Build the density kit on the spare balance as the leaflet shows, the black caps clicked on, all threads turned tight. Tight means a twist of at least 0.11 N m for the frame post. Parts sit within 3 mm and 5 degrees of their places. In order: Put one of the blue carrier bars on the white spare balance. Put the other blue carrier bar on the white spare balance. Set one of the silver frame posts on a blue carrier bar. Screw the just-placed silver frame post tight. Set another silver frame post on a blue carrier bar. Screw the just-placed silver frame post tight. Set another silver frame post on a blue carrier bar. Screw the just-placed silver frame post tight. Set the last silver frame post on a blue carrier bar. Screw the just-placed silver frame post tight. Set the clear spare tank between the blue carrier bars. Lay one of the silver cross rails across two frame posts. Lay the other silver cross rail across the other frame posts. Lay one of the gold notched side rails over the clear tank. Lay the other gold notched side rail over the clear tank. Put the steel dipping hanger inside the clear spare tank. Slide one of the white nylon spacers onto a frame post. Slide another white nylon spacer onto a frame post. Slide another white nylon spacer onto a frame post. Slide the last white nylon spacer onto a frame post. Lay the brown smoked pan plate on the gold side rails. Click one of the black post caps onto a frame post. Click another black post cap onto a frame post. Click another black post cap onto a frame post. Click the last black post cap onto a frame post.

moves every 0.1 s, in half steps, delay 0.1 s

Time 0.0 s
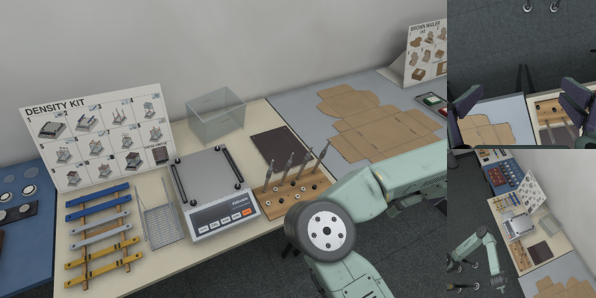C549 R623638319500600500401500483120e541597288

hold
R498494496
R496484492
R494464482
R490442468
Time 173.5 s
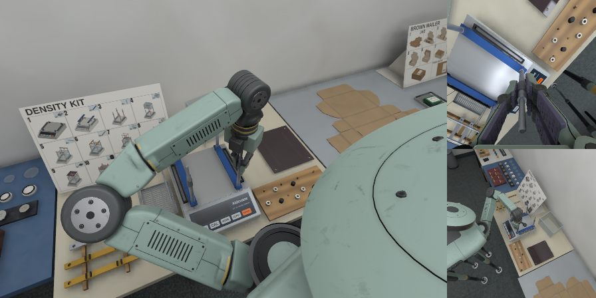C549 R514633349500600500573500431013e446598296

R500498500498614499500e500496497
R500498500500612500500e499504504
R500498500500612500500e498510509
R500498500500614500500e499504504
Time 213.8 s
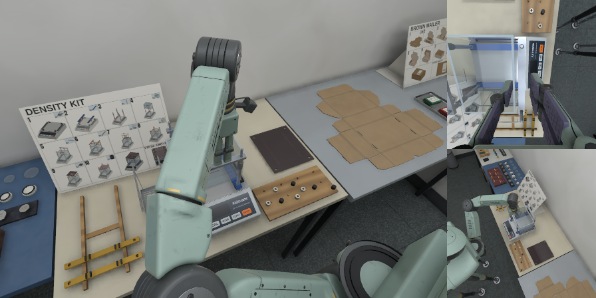C549 R497610342500600500539500408030e488583258

R413494457
R401502450
R395510445
R398522448e496524463
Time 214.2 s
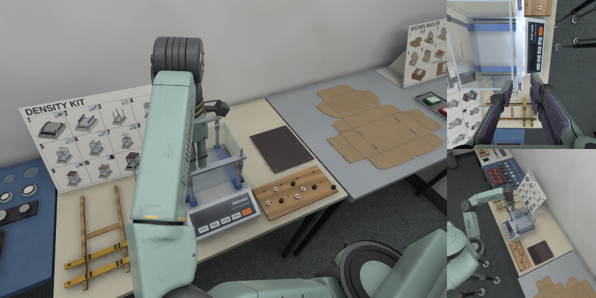C549 R481609334501600500539500408030e487587252

R397534449
R404546453e502514466
R410560455e505512465
R413570455
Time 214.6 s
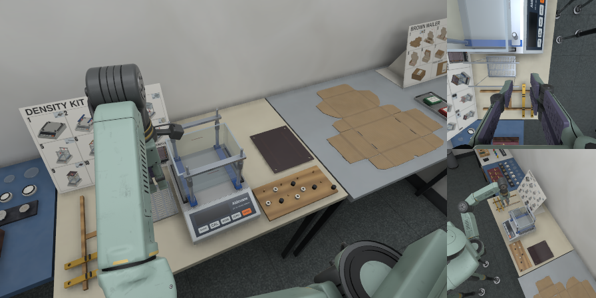C549 R459616322501600500539500408030e486592245

R419576460
R421580464
R424582463e491536485
R422584462e499520486
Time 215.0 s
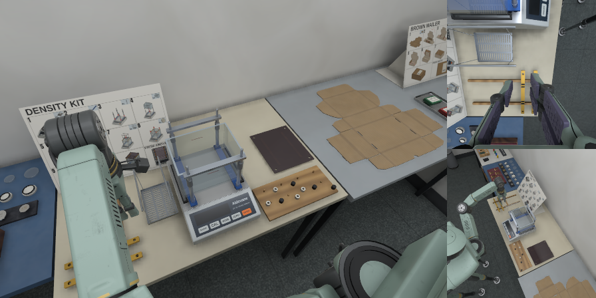C549 R441632313501600500539500408030e484600240

R421582461e496522492
R430580466
R442576473
R460562483
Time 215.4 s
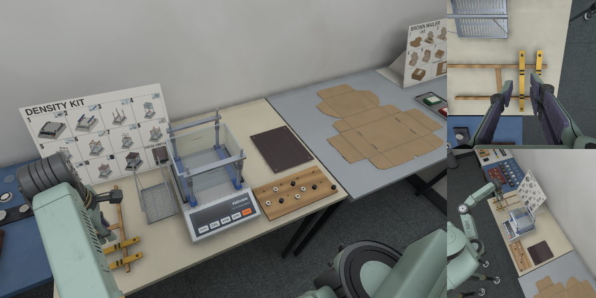C549 R423652304501600500539500408030e482608239

R481544492
R494524498
R500508500
R502502501
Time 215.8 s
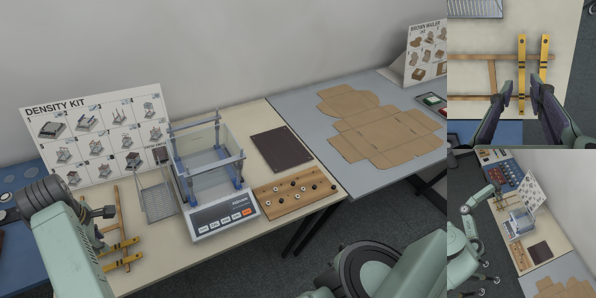C549 R419660302500600500539500408030e481612238

hold
hold
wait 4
R503508500
R503518500
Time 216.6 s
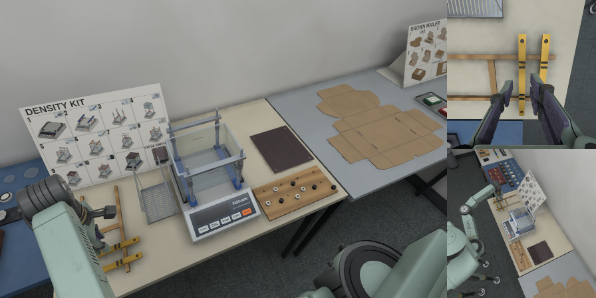C549 R419661302500600500539500408030e481612238

R500532500
R498542499
R498540499
R501532498
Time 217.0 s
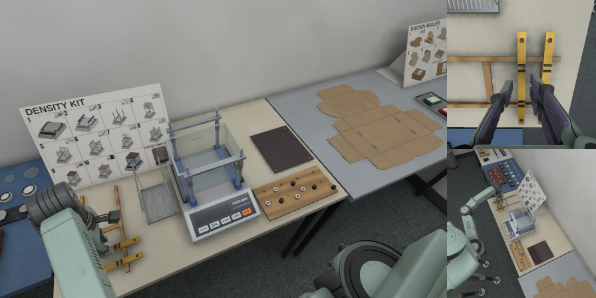C549 R419669302500600500539500408030e481616237

R503524500
R500518500
hold
R500502500
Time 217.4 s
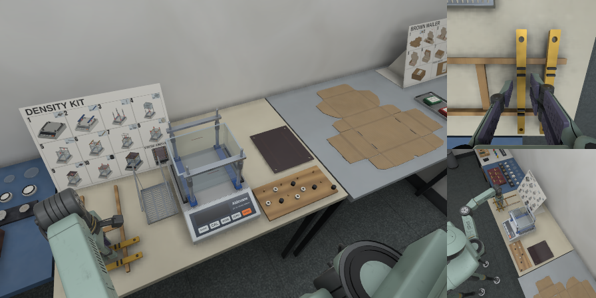C549 R419673302500600500539500408030e481618236

R500500500502500501470
hold
hold
hold
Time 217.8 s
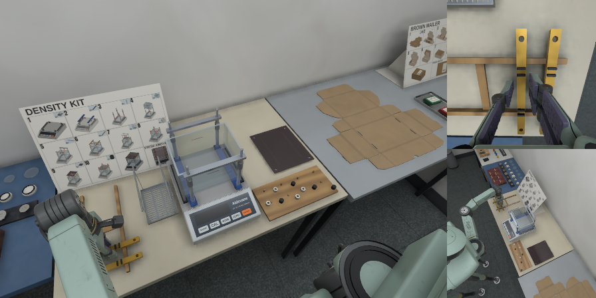C549 R419673302500600501539501408020e481618236

hold
hold
hold
hold
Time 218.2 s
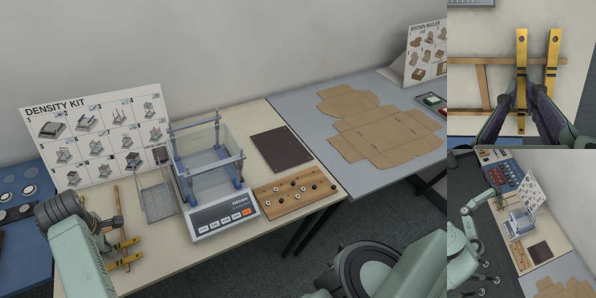C549 R419673302500600501539501408014e481618236

hold
hold
R500486500
R502470501500498500500
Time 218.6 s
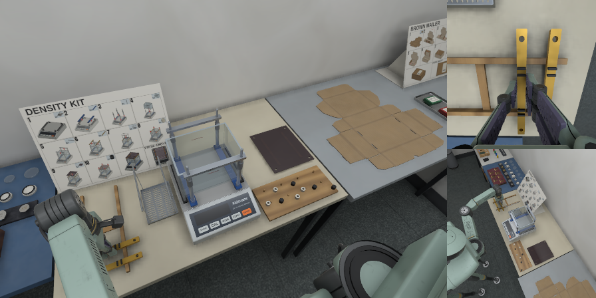C549 R419672302500600501539501408014e481617236

R505442504500494500500
R508418506498488499500
R515398513498478499500
R523390519500470500500
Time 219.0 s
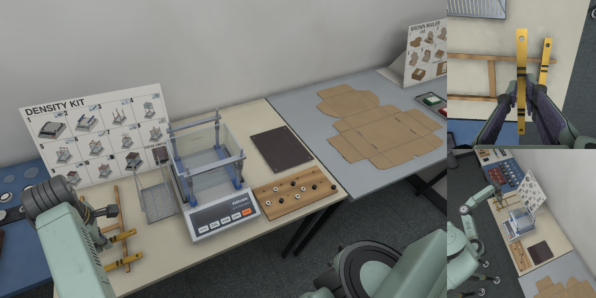C549 R421655303500600500548500412014e482609238

R525384523500464500500
R526386522500464500500
R528386523500464500500
R531390525500464500500
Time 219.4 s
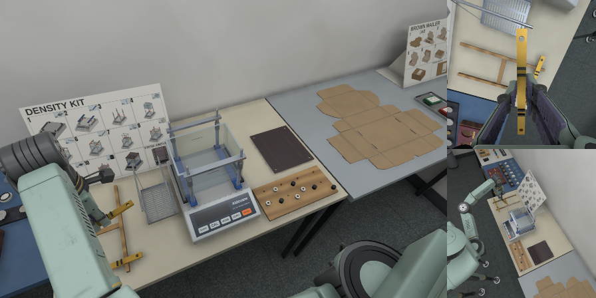C549 R426633308499600500568501426014e484598242

R542396537500462500500
R557408550500458500500
R571434558498458499500
R582456567500460497500e510472529
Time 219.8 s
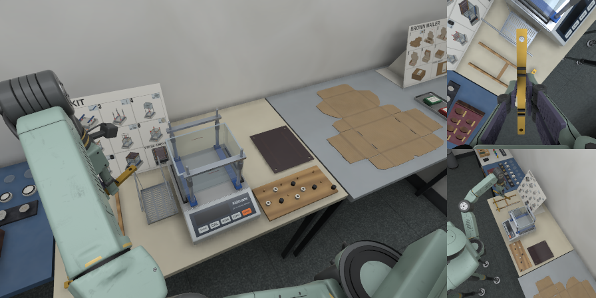C549 R439610319499600500589500454014e489584251

R587478574501462498500e501488527
R590492576500462500500e503490525
R592498578500462500500
R591500575501464498500e497496539
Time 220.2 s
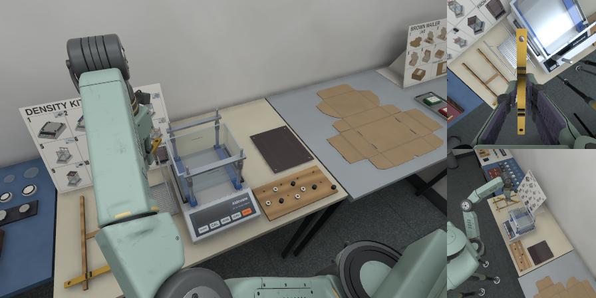C549 R456607333499600500597501478014e489581256

R591500575501464498500e494502545
R590502576501464498500e491506555
R590500576501466498500e499498558
R592500578500466500500e502498567
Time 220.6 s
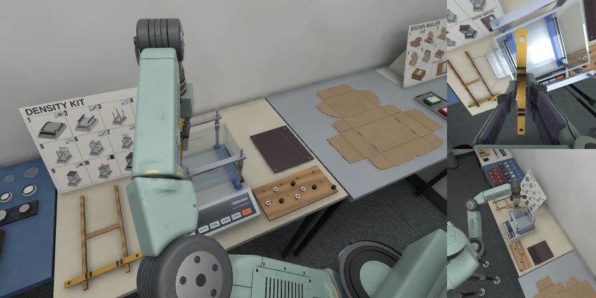C549 R479607352500600500600500508014e489580269

R593500576500464500500e506498572
R590500576501464498500e506504575
R578504566501468498500e505510569
R563508552501474498500e508506553
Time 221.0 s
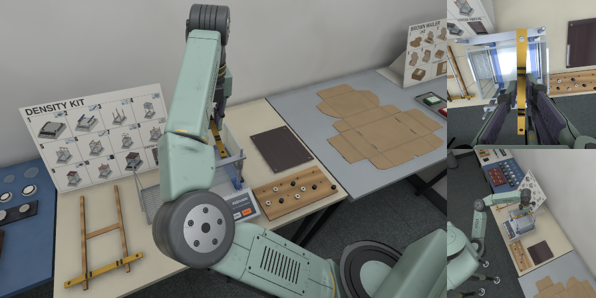C549 R498607368500600500594500533014e490581285

R539514532500484500500
R517516514
R505510504
R500504500
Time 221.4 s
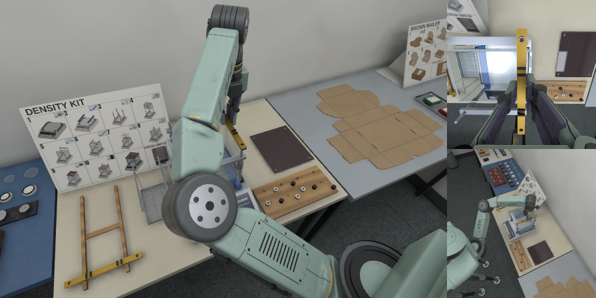C549 R504610372500600499592500539014e491581289

hold
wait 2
R500504500
R500506500503498500500
R500508500
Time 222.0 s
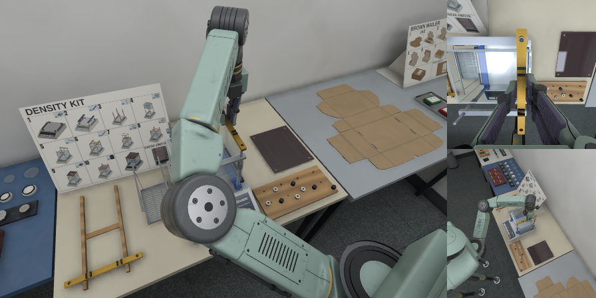C549 R504611372500600500592500539014e491581289

R500510497500500500500
R500510500
R500510500
R500508500
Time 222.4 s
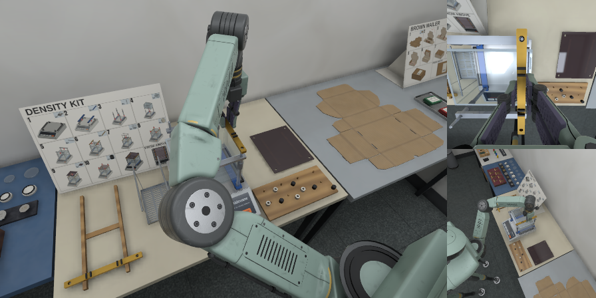C549 R504613372500600500592500540014e490582288

R500508500
R500510500
R500510500
R500508500
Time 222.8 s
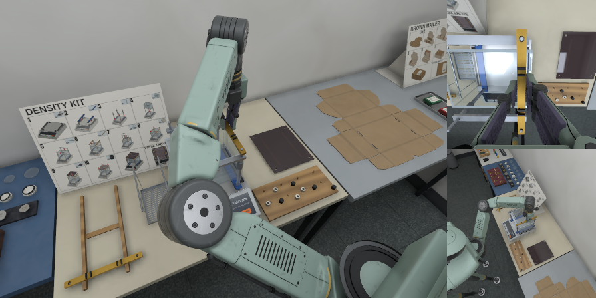C549 R504615372500600500592500540014e489583287

R500508500
R500510500
R500510500
R500510500
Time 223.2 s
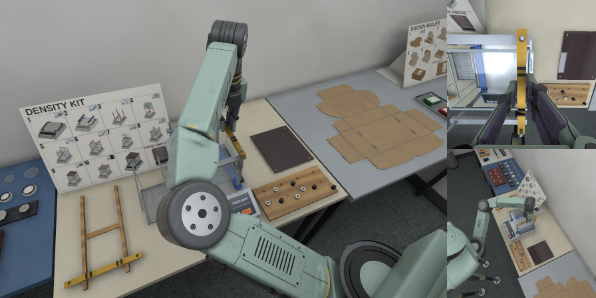C549 R504617372500600500592500540014e489584287

R500508500
R500506500
R500506500
R500506500
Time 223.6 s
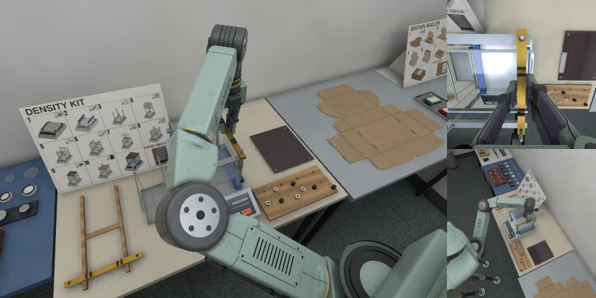C549 R504619372500600501592500540014e488585287

R500504500
hold
hold
R500502500500500500516
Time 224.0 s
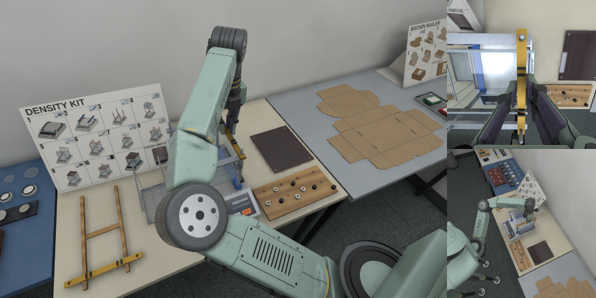C549 R504620372500600500592500540014e488585287

hold
hold
hold
hold
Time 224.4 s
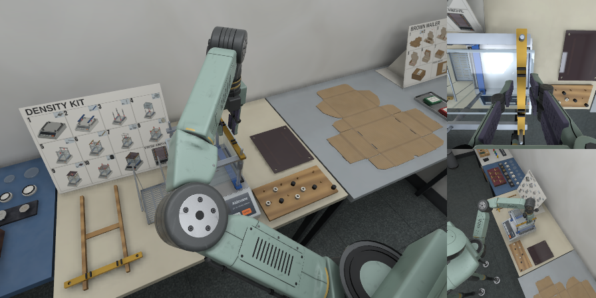C549 R504620372500600500592500540030e488585287

hold
R500494500500498500500
R500482500500494500500
R501466498500490500500
R500452497500484500500
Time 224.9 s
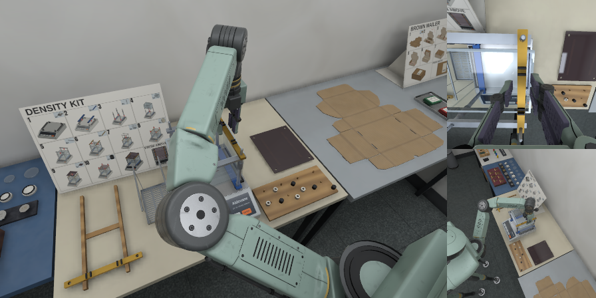C549 R504618372500600500591500542030e489584287

R487454487500480500500
R467468471500476500500
R447482451500472500500
R429494432500468500500
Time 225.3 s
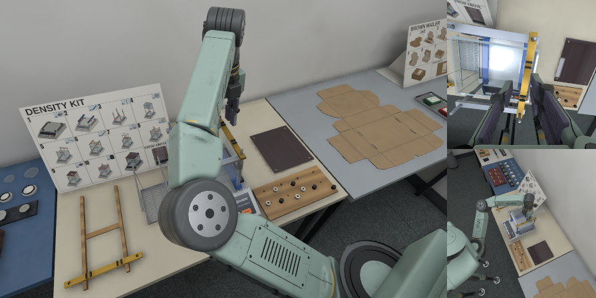C549 R500609369500600500584500554030e491580285

R420500421500466500500
R415500417500464500500
R417504419498464499500
R417510419497464500500
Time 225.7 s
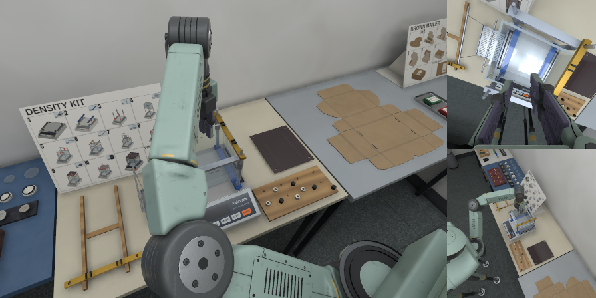C549 R483609353500600501567499574030e489580268

R417518419499462502500
R420526421499462502500
R423538424500462500500
R423548427500464500500e495530447
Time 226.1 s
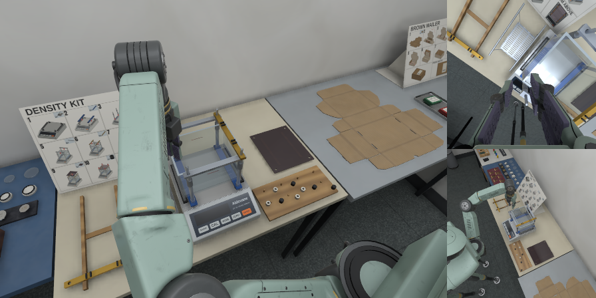C549 R463613333500600500540500592030e489583250

R425558428499464502500e489542450
R431562433499464502500e491542454
R431566433500464500500
R432566434500464500500
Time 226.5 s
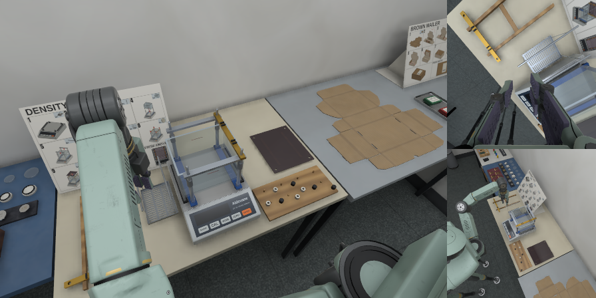C549 R449625319500600500516500599030e488590241

R431568433499464502500
R431568433499464502500
R431568433500464500500
R432566434500464500500
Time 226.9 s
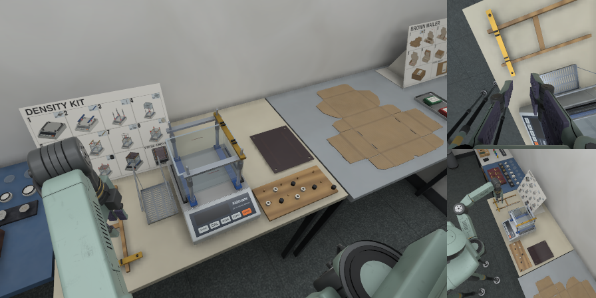C549 R432641302500600500485500599030e487599233

R439566439499466502500
R448564450499472502500
R464556465500482503500
R483542483502490501500
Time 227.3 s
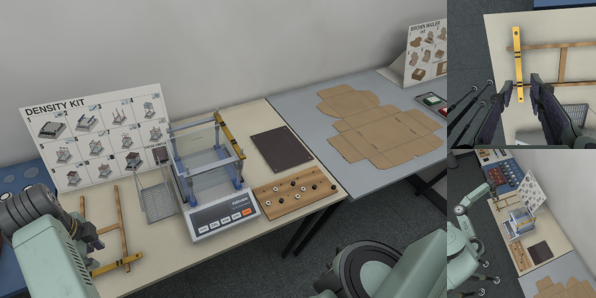C549 R420654291501600500464500593030e486605231

R494522495
R498508499499500502500
hold
hold
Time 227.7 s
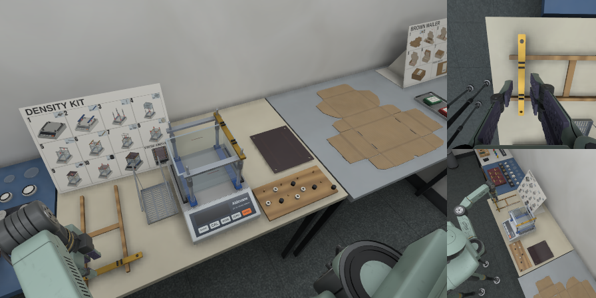C549 R418660288500600500460500592030e486608229

hold
R499508502
R499518502
R502532501
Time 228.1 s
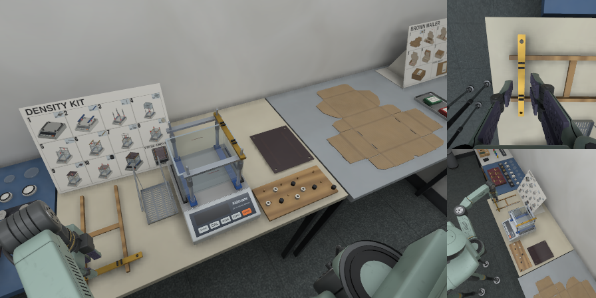C549 R418662289500600500460500592030e486609229

R500542500
R500540500
R500534500
R500524500
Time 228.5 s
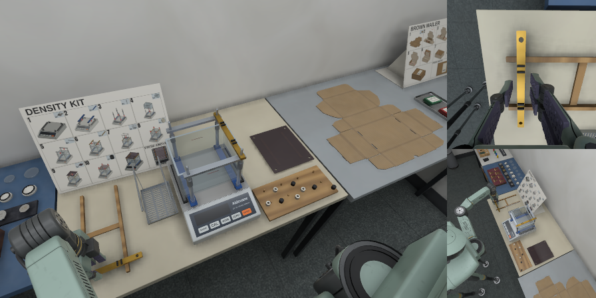C549 R418670289500600500460500592030e485612228

R500516500
R500510500
hold
hold
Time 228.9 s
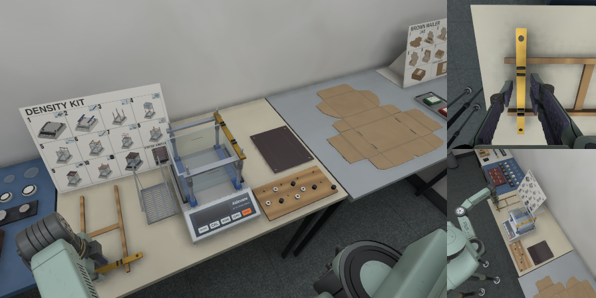C549 R418673289500600500460500592030e485613228

R500498500500500500470
hold
hold
hold
hold
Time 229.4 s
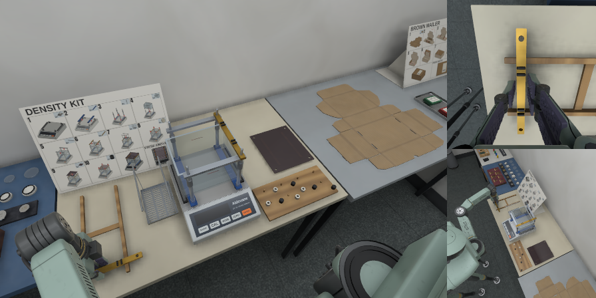C549 R418673289500600500460500592015e485613228

hold
hold
hold
hold
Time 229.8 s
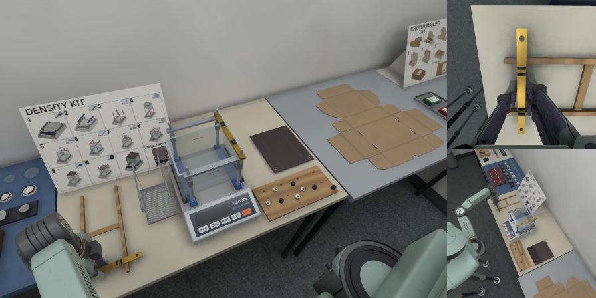C549 R418673289500600500460500592014e485613228

hold
R500488500
R502472501
R508450509500506500500
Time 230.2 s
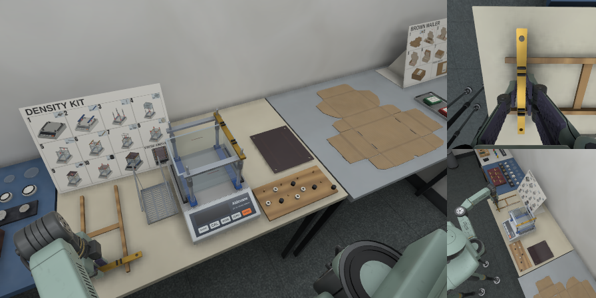C549 R418671289500600500460500592014e485613228

R516434521500516500500
R530424543498530499500
R545422562498542499500
R554420573500550500500
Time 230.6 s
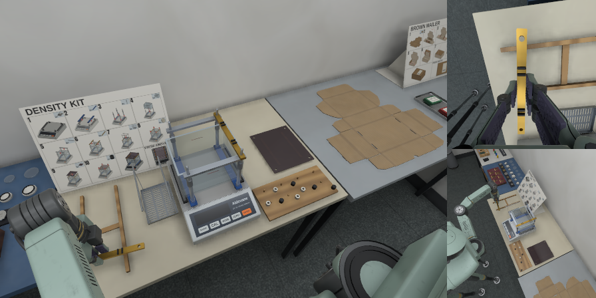C549 R424654297500600500481500598014e486604232

R554420570501550498500
R553420572501550498500
R553424572500550500500
R553422572500550500500
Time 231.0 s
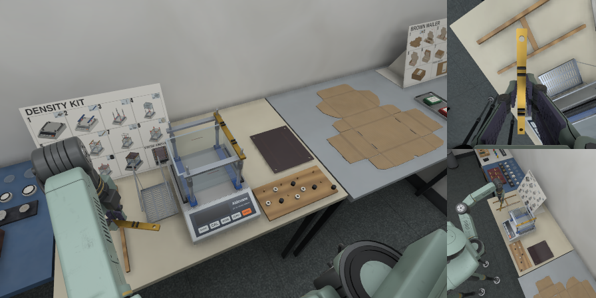C549 R436637313499600500519500598014e485596240

R553420572500550497500
R553422572500550497500
R556422574500552500500
R559430577502552501500
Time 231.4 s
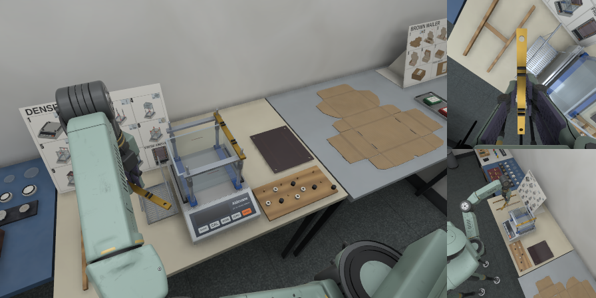C549 R448619329500600500555500583014e485589253

R561436581500552500500
R561452584500550500500
R564464589500550500500
R557484578500544500500
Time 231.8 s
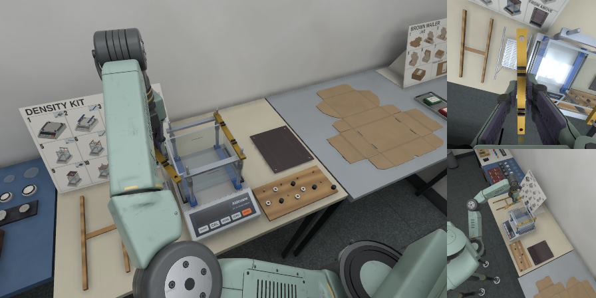C549 R462608348500600500583500556014e486584269

R546500564500536500500
R528514538501522498500
R513518516501508498500
R503512503
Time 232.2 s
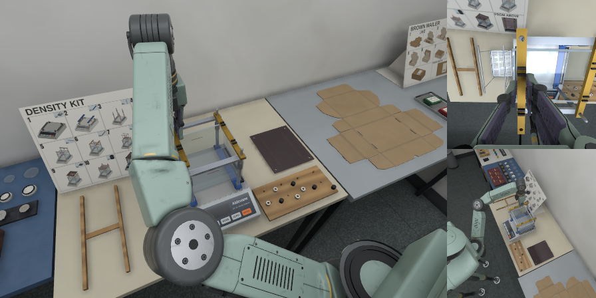C549 R469610357500600500592500540014e486585277

R500504500
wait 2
R500502500
R500504500
R500508500
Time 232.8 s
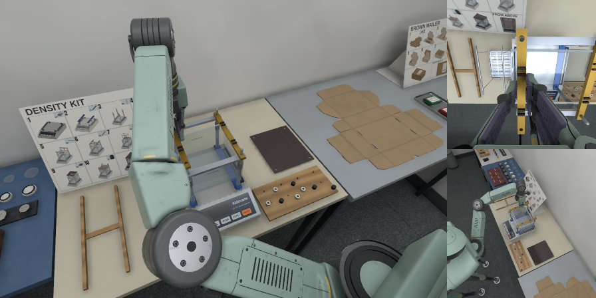C549 R469610357500600500592500540014e486586276

R500510500
R500510500
R500510500
R500510500
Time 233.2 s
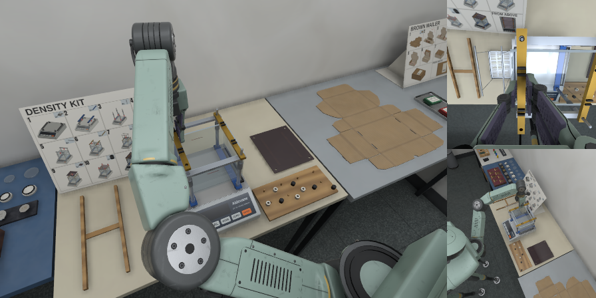C549 R469613357500600500592500540014e485587276

R500508500
R500508500
R500510500
R500510500
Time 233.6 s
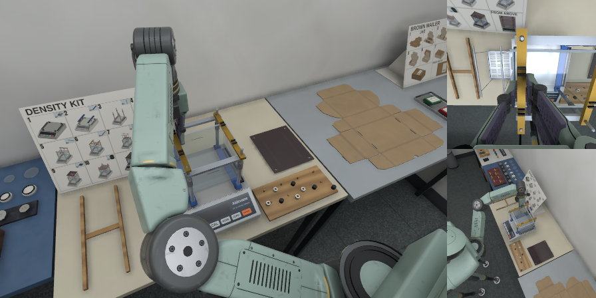C549 R469615357500600500592500540014e485588275

R500508500
R500508500
R500510500
R500510500
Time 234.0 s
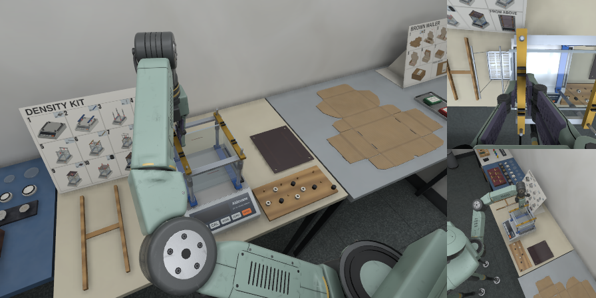C549 R469617357500600500592500540014e484589275

R500510500
R500508500
R500506500
R500506500
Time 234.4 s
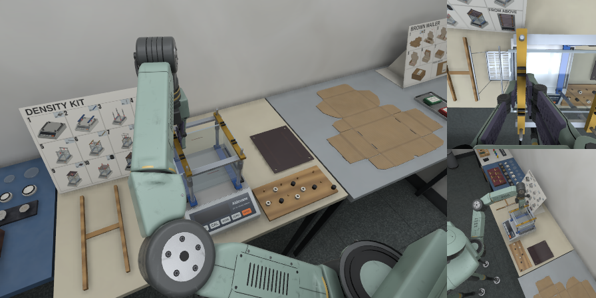C549 R469619357500600500592500540014e484589274

hold
R500502500
R500502500
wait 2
R500502500500500500516
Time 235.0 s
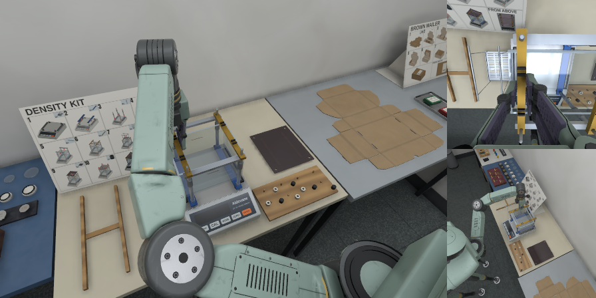C549 R469620357500600500592500540014e483590274

hold
hold
hold
hold
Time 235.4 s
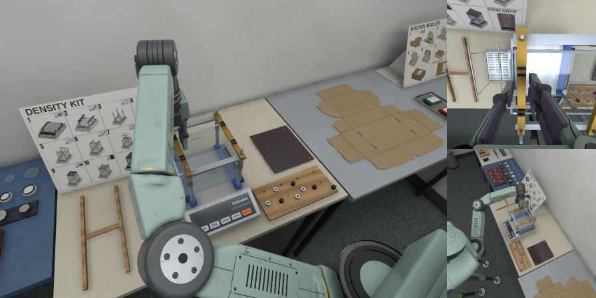C549 R469620357500600500592500540028e483590274

hold
R500494500
R500482500
R498466499
